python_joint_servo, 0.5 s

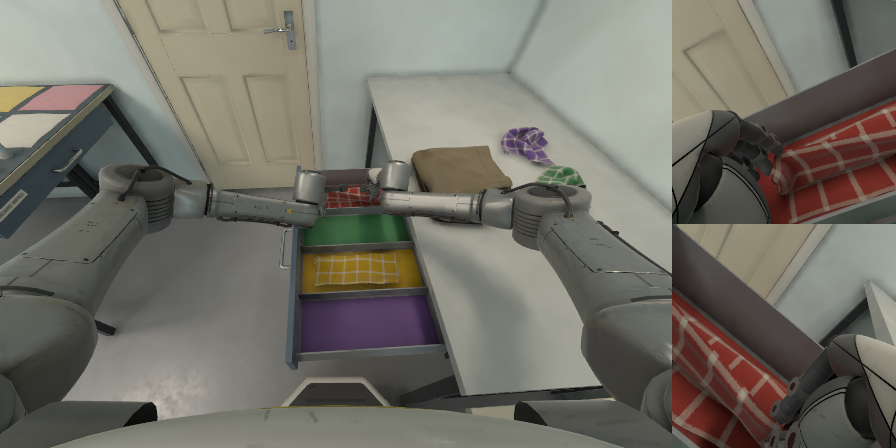R joints 60 36 -86 76 26 -43 76, 777 -128 723, 9 1 -100, 98 15 9, 0, tips 17 39 135, 25 55 136, 6 55 137, -12 51 131. L joints 66 32 -94 88 24 -61 114, 723 46 745, 10 -14 -99, -97 -22 -7, 97, tips 10 2 133, 26 -118 132, 7 -104 135, -12 -105 131. Torso joints 682. Base. Head 0 52. Camera 132 0 1374, 62 0 -79, 0 -100 0
right.servo_j([1.047, 0.625, -1.493, 1.326, 0.461, -0.744, 1.334])
right.gripper.move(0.000)
right.move_thumb(0.017, 0.039, 0.135)
right.move_index(0.025, 0.055, 0.136)
right.move_middle(0.006, 0.055, 0.137)
right.move_ring(-0.012, 0.051, 0.131)
left.servo_j([1.160, 0.561, -1.647, 1.537, 0.419, -1.070, 1.984])
left.gripper.move(0.097)
left.move_thumb(0.010, 0.002, 0.133)
left.move_index(0.026, -0.118, 0.132)
left.move_middle(0.007, -0.104, 0.135)
left.move_ring(-0.012, -0.105, 0.131)
torso.move(0.682)
base.move(0.000, 0.000, 0.000)
head.move(-0.002, 0.900)

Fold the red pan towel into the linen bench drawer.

right.servo_j([1.046, 0.630, -1.494, 1.324, 0.461, -0.743, 1.331])
right.move_thumb(0.019, 0.065, 0.126)
right.move_index(0.022, 0.041, 0.131)
right.move_middle(0.006, 0.044, 0.132)
right.move_ring(-0.012, 0.052, 0.131)
left.servo_j([1.162, 0.618, -1.682, 1.586, 0.372, -0.983, 1.876])
left.gripper.move(0.094)
left.move_thumb(0.010, 0.001, 0.133)
left.move_index(0.019, -0.110, 0.134)
left.move_middle(0.006, -0.105, 0.135)
base.move(0.000, 0.000, 0.001)
